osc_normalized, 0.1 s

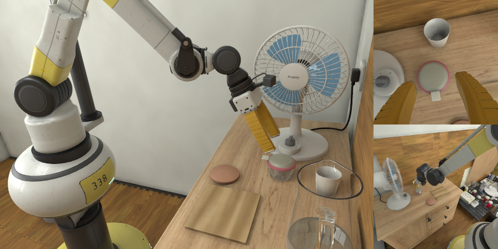R 655 167 117, 48 1 -88, 1 -100 0, 67. Camera 751 -536 522, -41 80 -44, 91 41 -9

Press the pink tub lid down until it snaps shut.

[-0.037, -0.009, 0.025, 0.002, -0.009, 0.002, -0.94]
